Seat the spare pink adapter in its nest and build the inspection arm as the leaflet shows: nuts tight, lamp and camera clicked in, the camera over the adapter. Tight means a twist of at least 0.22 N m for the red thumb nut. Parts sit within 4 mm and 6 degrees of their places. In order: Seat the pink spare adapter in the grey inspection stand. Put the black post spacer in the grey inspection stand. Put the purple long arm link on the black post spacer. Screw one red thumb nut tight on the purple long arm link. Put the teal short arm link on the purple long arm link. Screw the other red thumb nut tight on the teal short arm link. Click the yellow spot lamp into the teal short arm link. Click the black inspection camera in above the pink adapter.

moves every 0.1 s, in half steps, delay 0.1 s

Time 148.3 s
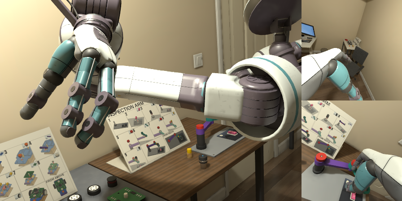C516 R568644659500600500433500575029t521522653i522588654m509555592e696555645 L461533359447569451433501574119t521514652i530370654m506370654e451550505

R502502565i499501500e503496499
R546504557i498508501e544506483
R575504543i495518504e568510471
R575504513i494530506
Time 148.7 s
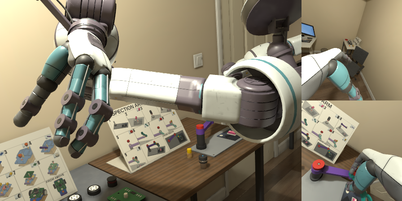C516 R568643665500600500431500572018t521523653i527567649m509555592e702556643 L460534357447569451433501574119t521514652i530370654m506370654e451550505

R541512467i493530504
R493506443i498508500
R455496445i500498500
R435494478i501494500
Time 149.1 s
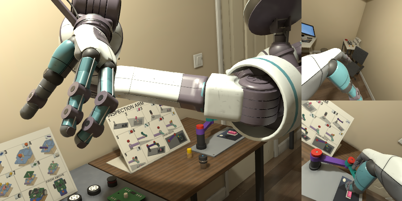C516 R575644660499600499432500574033t521523653i521598655m509555592e704557642 L461532360447569451433501574119t521514652i530370654m506370654e451550505

R436498520i500497500e432480529
R468504554e462484515
R500504569
R509506558
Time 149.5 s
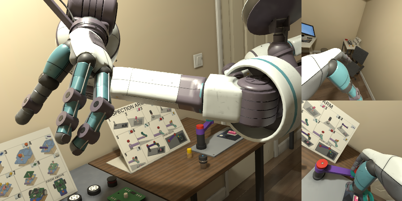C516 R563644663500600499431501573026t521523653i525584654m509555592e694554646 L460533359447569451433501574119t521514652i530370654m506370654e451550505

R505506541i497509500
R498506516i498503499
Ri500501500
Ri500499500
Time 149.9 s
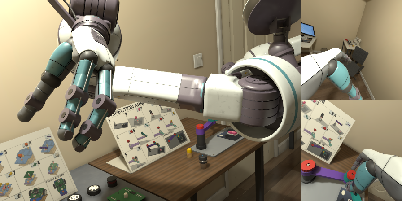C516 R565645671500600499432501574031t521523653i521595654m509555592e694555646 L461532360447569451433501574119t521514652i530370654m506370654e451550505

hold
hold
hold
hold
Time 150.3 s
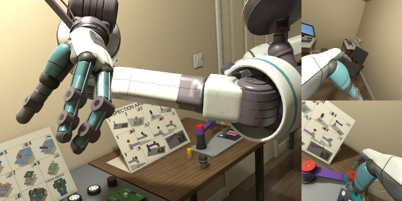C516 R564645670500600499432500574031t521523653i521594654m509555592e694555646 L460533359447569451433501574119t521514652i530370654m506370654e451550505

hold
R505494493
R515490489
R540492497
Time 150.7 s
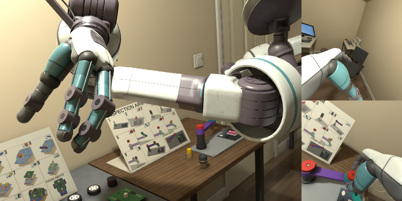C516 R565644669500600499432500574031t521523653i521594654m509555592e696555645 L460533359447569451433501574119t521514652i530370654m506370654e451550505

R563500499
R561502477i500497500e559508472
R538502448i501494500
R493498437i501494500
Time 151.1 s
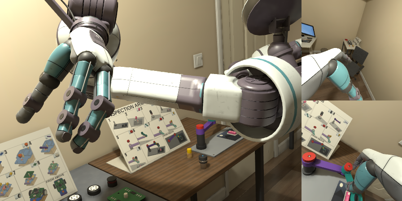C516 R576643667499600500433500574032t521523653i521597655m509555592e707557640 L461532360447569451433501574119t521514652i530370654m506370654e451550505

R456500443i501494500
R433500480i500499500
R434502519i500502500e431480528
R466504551i499504500
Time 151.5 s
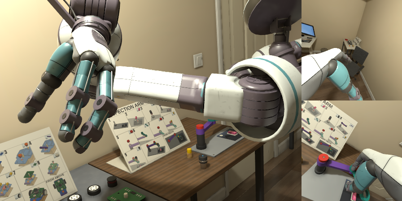C516 R567643659500600500432500574028t521523653i522588654m509555592e696555645 L460533358447569451433501574119t521514652i530370654m506370654e451550505

R504502566i499505500
R544500550i498505500
R569502528i498501500
R555502514
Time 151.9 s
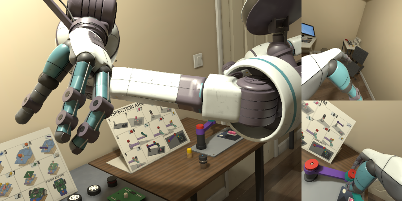C516 R569643669500600499432501573032t521523653i521597655m509555592e702556643 L460533359447569451433501574119t521514652i530370654m506370654e451550505

R518500509500500500500i500496500
R462500504i500498500
R425504498e427482531
R441506498e441482524
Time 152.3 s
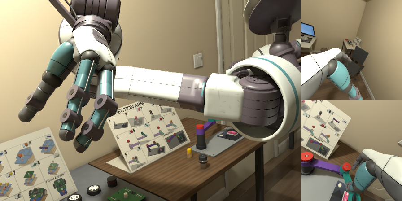C516 R570643671499600499432500573031t521523653i521594655m509555592e697555645 L461532359447569451433501574119t521514652i530370654m506370654e451550505

R477502499
hold
hold
hold
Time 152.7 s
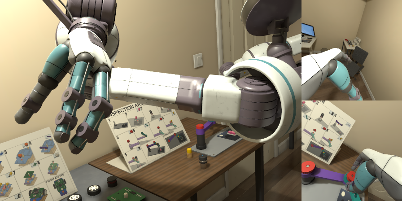C516 R564644670500600499432501573031t521523653i521594655m509555592e694554646 L460533359447569451433501574119t521514652i530370654m506370654e451550505

hold
hold
hold
R499500497t500501500i500498500
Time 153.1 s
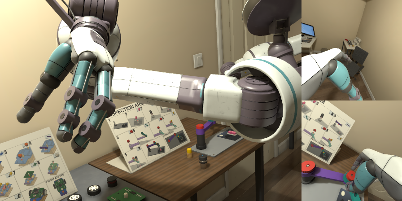C516 R564644670500600499432501573031t521523653i521594655m509555592e694554646 L460533359447569451433501574119t521514652i530370654m506370654e451550505

R499500497t500505500i501495500
hold
R498500499t500504500i501495500
Rt500504500i500495500
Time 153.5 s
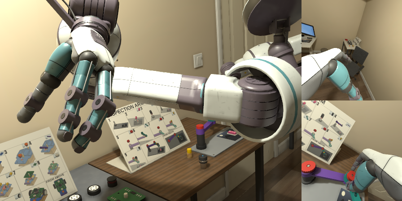C516 R564644670500600499432500573024t521527653i522589655m509555592e693554646 L460533359447569451433501574119t521514652i530370654m506370654e451550505

Ri500495500
Rt500504500i500495500
Rt500504500i501495500
Rt500504500i500500499
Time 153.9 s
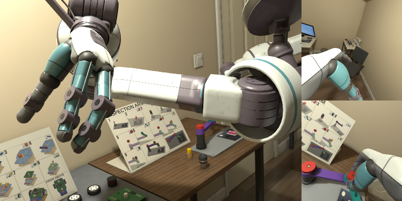C516 R564644670500600499432500573018t522531653i523584655m509555592e693554646 L460533359447569451433501574119t521514652i530370654m506370654e451550505

Rt500504499i501495499
Rt501515496i502484496m500500497
R499500502500502500500t502525492i504474492m500499496
R499500502500514500500t503528491i505472490
R500500500500526500500i505472490m500500496
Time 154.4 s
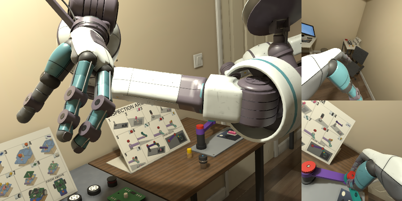C516 R564644670500600499433501575014t522533653i523582654m509554589e693554647 L460533359447569451433501574119t521514652i530370654m506370654e451550505

R500498500500532500500i504472491m500500496
R500498500500530500500m500500496
R500500500501522498500t504528491m500500496
R500500500501518498500
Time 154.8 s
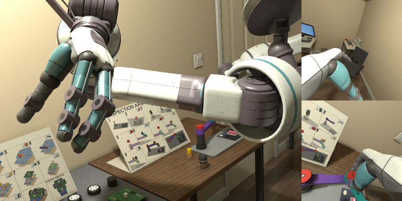C516 R564644670499600499451501587014t521533653i523581655m509554585e689555648 L460533359447569451433501574119t521514652i530370654m506370654e451550505

R500500500500534500500m500500496
R500500500500552500500e449490514
R498500499501562498500m500501497
R498500499501566498500
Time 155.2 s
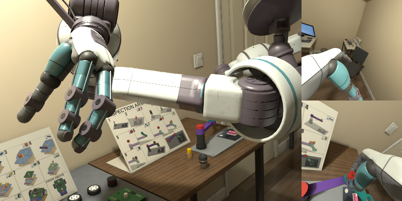C516 R564644670499600499478501597014t521533653i523581655m509554580e680554651 L461532359447569451433501574119t521514652i530370654m506370654e451550505

R499500497499566497500
R501498498499564497500
R499498497500564496500e426494511
R499498497499566497500
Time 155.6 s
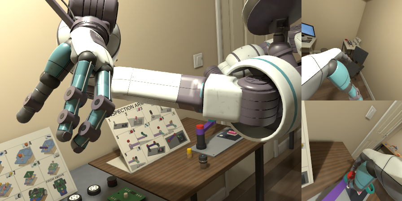C516 R564644670498600499525501597015t521533653i523582655m509555579e666554653 L460533359447569451433501574119t521514652i530370654m506370654e451550505

R497500497499566497500
R497500497499566497500
R497498497499564497500e436494502
R497498497497564497500e436472498
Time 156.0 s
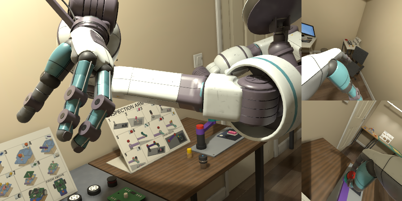C516 R564644671499600500568501574014t521534653i523582655m509555579e654555655 L460533359447569451433501574119t521514652i530370654m506370654e451550505

R498498495496566499500e438462494
R495498496498566499500
R495498496498566499500
R498498495498566499500
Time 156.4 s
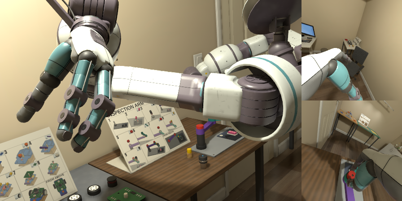C516 R564644671500600500594500534014t522534653i523583655m509555579e643552654 L460533359447569451433501574119t521514652i530370654m506370654e451550505

R496498494497564501500
R496498494497564501500
R496498494497566501500
R495498496497566501500
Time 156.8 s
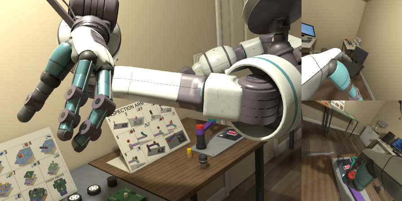C516 R564644671500600500599500486014t523534653i523582655m509555579e641557654 L460532359447569451433501574119t521514652i530370654m506370654e451549505

R495498496497564501500
R495498496497564501500
R496498494499566502500
R495498496499566502500e521510502
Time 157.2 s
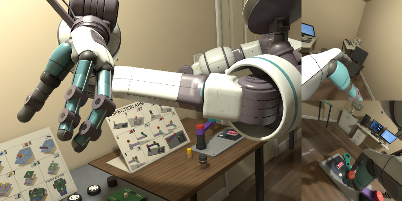C516 R564644671501600500582499442014t524534653i523582655m509555579e642562655 L460532359447569451433501574119t521514652i530370654m506370654e451549505

R495498496499566502500
R495498496499566504500
R497498497499566504500
R497498497499566504500e547506502
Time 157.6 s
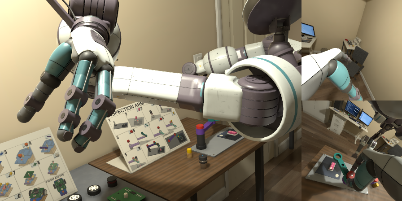C516 R564644671501600500545500411015t524533653i523582655m509555579e649564655 L460533359447569451433501574119t521514652i530370654m506370654e451550505

R497498497499564504500
R497498497499564502500
R497498497499566502500t500528491m500501499
R497498497499566504500e562498495
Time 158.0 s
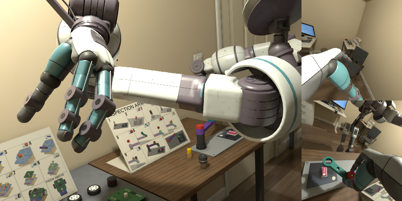C516 R564644670501600500499500400015t524532653i523581655m509555579e659565655 L460533359447569451433501574119t521514652i530370654m506370654e451550505

R499498497499566504500
R498498499500566504500
R499498497501566503500
R499498497501566503500
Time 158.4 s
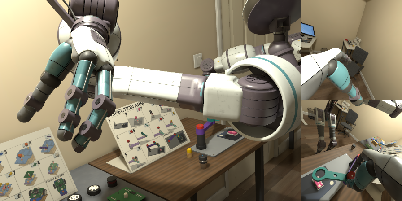C516 R564644670501600500453500412016t521532653i523581655m509556578e673564653 L460533359447569451433501574119t521514652i530370654m506370654e451550505

R498498499499566504500
R498498499500562504500e561484483
R498498499501548503500
R498498499501532503500t510529491
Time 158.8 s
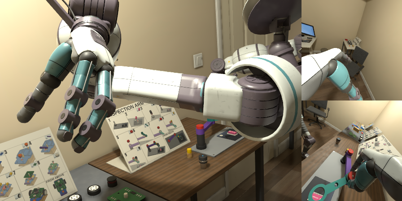C516 R564644670501600499419500442015t516532652i523580655m509556578e684561650 L461532359447569451433501574119t521514652i530370654m506370654e451549505

R499500502501524503500
R499498502501522503500
R500500500500498500500t513529492i504475491
hold
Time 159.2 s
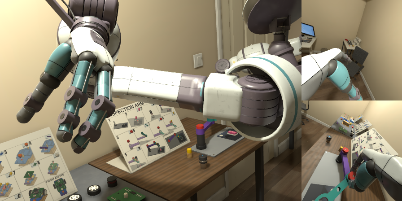C516 R564644670500600499411499455014t517533652i524580655m509556578e687561649 L460533359447569451433501574119t521514652i530370654m506370654e451549505

hold
hold
hold
R500500500500512500500
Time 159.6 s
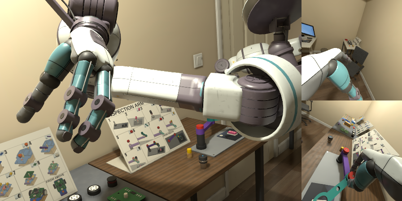C516 R564644670500600499413499451014t520533653i525580655m509556578e687561649 L460533359447569451433501574119t521514652i530370654m506370654e451549505

R500500500500524500500
R500500500500528500500
R499500502500530500500
R499500502500530500500t510528491
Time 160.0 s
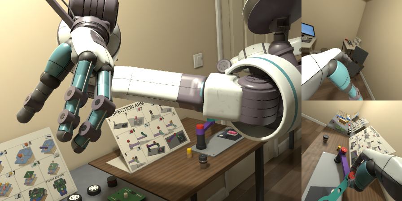C516 R564644669500600499406500465013t518534653i525579655m509556578e690559648 L460533359447569451433501574119t521514652i530370654m506370654e451549505

R499500502502528501500
R501500503502518501500
Rt512528491
R499500502500498500500
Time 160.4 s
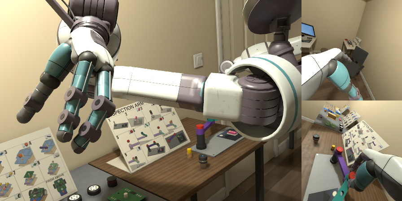C516 R564644669500600499402500479013t518534652i525579655m509556578e693558647 L460533359447569451433501574119t521514652i530370654m506370654e451549505

hold
Rt514528491
hold
hold
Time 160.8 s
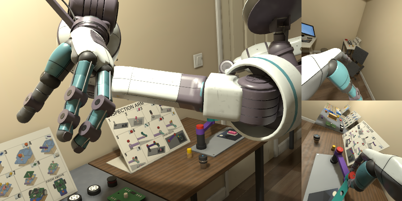C516 R564644669500600499403500477013t519534653i525579655m509556578e692558647 L460533359447569451433501574119t521514652i530370654m506370654e451549505

Rt509517496i501485495
Rt501503499i500497499
Rt500499500i500501500
hold
Rt501500500i500501500
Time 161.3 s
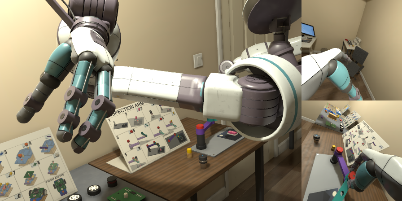C516 R564644669500600499403500478016t518532653i526581655m509556578e692558647 L460533359447569451433501574119t521514652i530370654m506370654e451549505

Rt501499500
Rt500496500i499504500
Rt502492500i498509500m500499506
Ri497512499m500499507
Ri497507500m500500507
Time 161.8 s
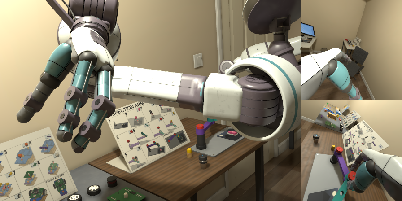C516 R564644670500600499402500478027t520525653i524590655m509555583e692558647 L460533359447569451433501574119t521514652i530370654m506370654e451549505

Rt501499500i498502500m500500507
Rm500500507
Rt501500501m500499506
hold
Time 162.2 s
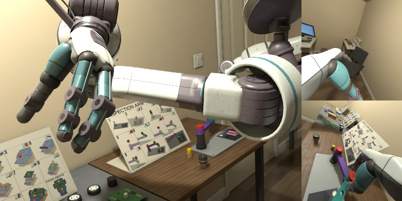C516 R564644669500600499402500478029t521524653i522592655m509555591e692558647 L460533359447569451433501574119t521514652i530370654m506370654e451549505

hold
R500490500t500503500i500497500
R500476500500498500500t500504500
R499462497498488499500t501509499i501492499m500500497
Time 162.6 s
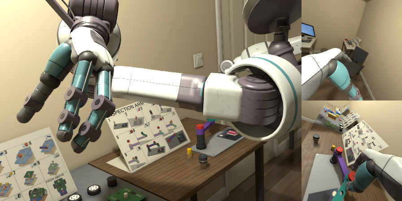C516 R564642670500600499403500478026t521526653i522590655m509554593e693557647 L460533359447569451433501574119t521514652i530370654m506370654e451549505

R497454492494476498500t500501500i500499500m499500500
R490460477491458496500m500500501
R484470464489442496500m500500502
R479482455490434494500
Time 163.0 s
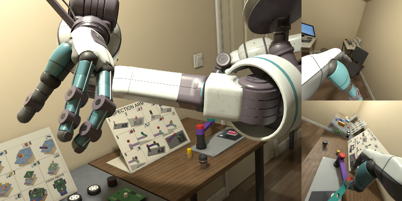C516 R562634665503600494413499451023t521528653i522589655m509554593e686558649 L461533359447569451433501574119t521514652i530370654m506370654e451549505

R478488452489434491500e409496524
R477494450489434489500
R476496447492432488500
R477502445493432486500
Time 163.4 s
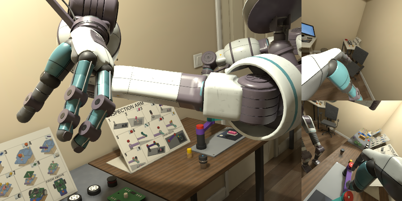C516 R558632654512599492446499416024t521527653i522589655m509554593e668558653 L460533359447569451433501574119t521514652i530370654m506370654e451549506

R475502445493434486500
R475504445495434485500
R477504445498432484500
R477506445500432485500e388488494
